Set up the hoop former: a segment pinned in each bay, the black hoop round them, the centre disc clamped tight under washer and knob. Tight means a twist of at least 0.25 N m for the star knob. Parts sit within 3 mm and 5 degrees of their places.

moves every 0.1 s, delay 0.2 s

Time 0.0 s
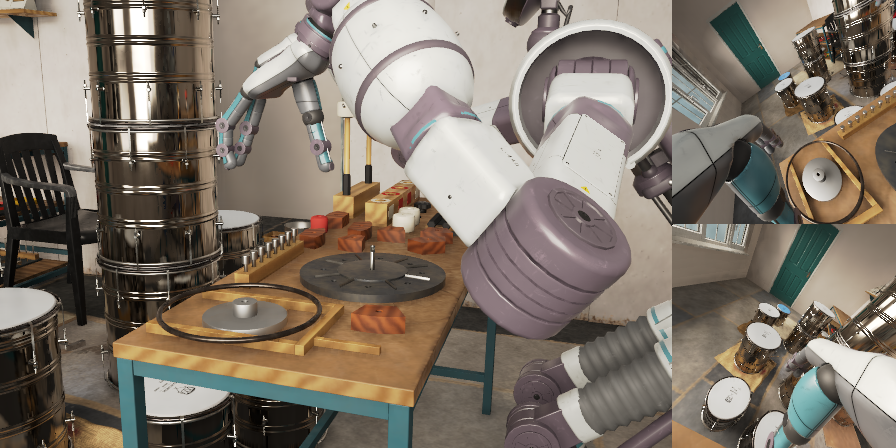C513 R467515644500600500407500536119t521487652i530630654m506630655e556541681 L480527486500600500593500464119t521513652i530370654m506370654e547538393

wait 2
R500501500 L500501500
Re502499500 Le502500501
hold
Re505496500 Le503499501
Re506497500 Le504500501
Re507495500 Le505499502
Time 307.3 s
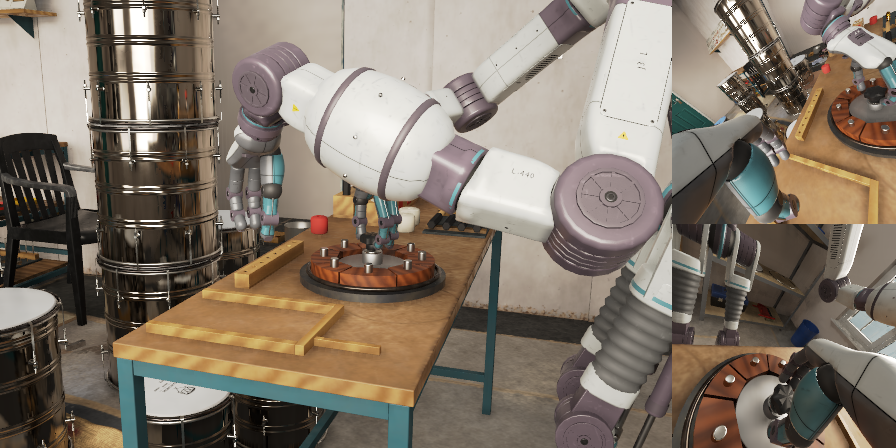C513 R519573559499600499553500415062t521517653i534599655m509599654e583513657 L470554500500600500548500412056t521481653i534404655m509403655e575537431

R499499498501461500500e463478476
R498499499501465499500e469482476
R499500499501470499500
R500500499501477500500
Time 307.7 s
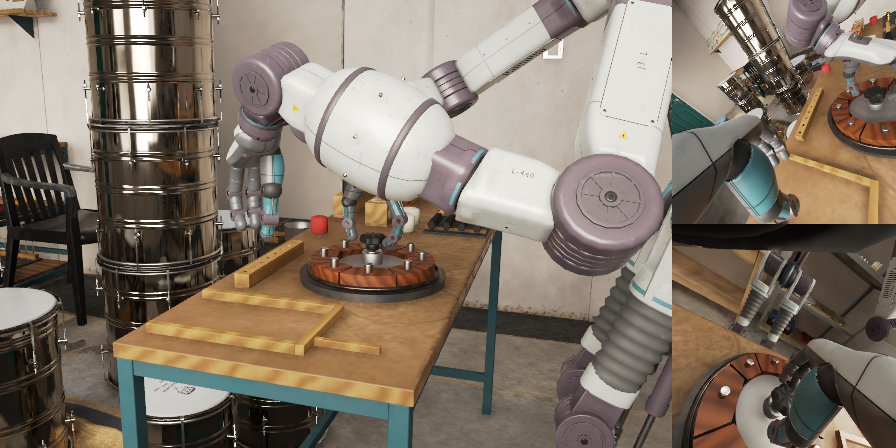C513 R518573558499600499589500454062t521517653i534599655m509599654e569506648 L470554500500600500548500412056t521481653i534404655m509403655e575537431

R500499499501483500500
R500500499501491500500
hold
hold
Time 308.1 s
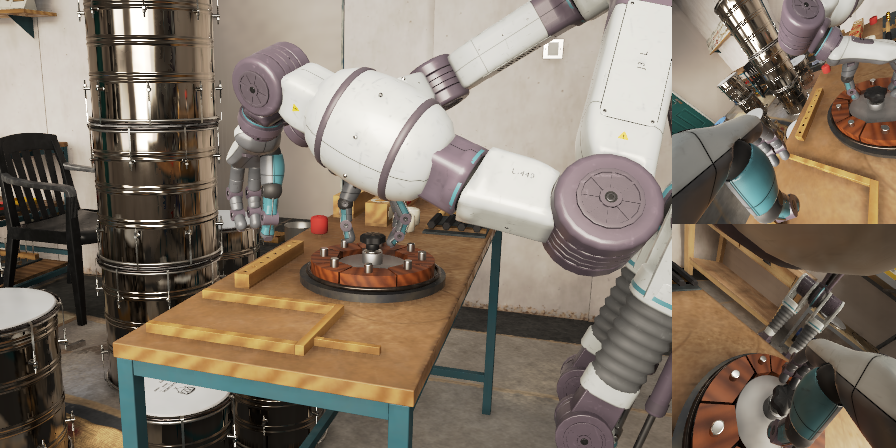C513 R519573558500600499599500483062t521517653i534599655m509599654e562503641 L470554500500600500548500412056t521481653i534404655m509403655e575537431

hold
Rt500505500i500496500m500497500
Rt500508500i500493500m500493500
Rt500511500i500490500m500490500
Rt500512500i500489500m500489500
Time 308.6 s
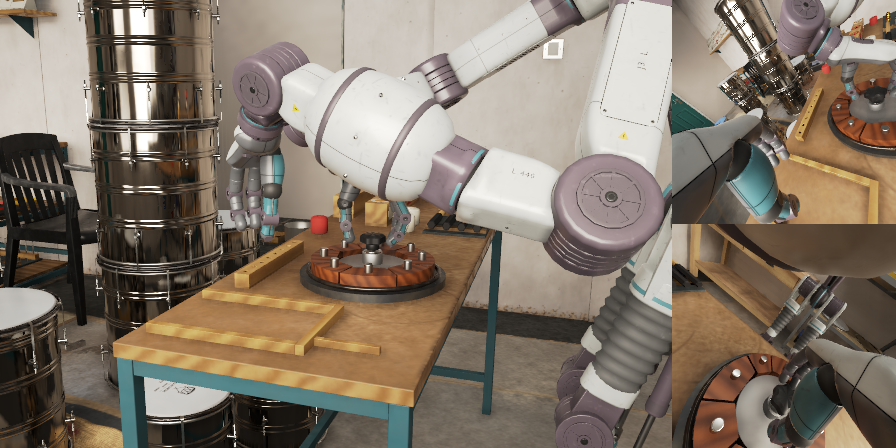C513 R518573558500600500599500484058t521519653i534597655m509598654e561502640 L470554500500600500548500412056t521481653i534404655m509403655e575537431

Rt500511500i500489500m500489500
Rt500510500i500500499m500501500
Rt500502499i499496499m500498499
Rt501510497i499492498m500494497
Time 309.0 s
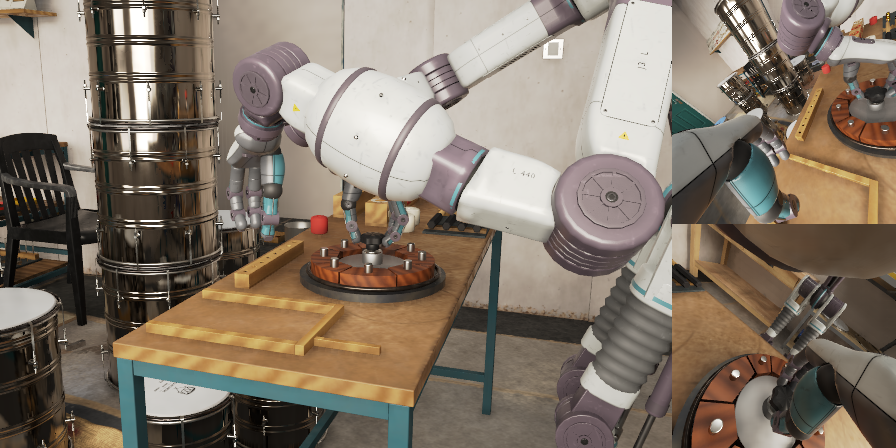C513 R519573558500600500599500484039t521529654i534588656m509589656e561503640 L470554500500600500548500412056t521481653i534404655m509403655e575537431

Rt502516495i498487497m499488496
Rt502518495i498487497m499488496
R499500500500502500500t502519495i498486497m499487496
R499500500500506500500m500488497
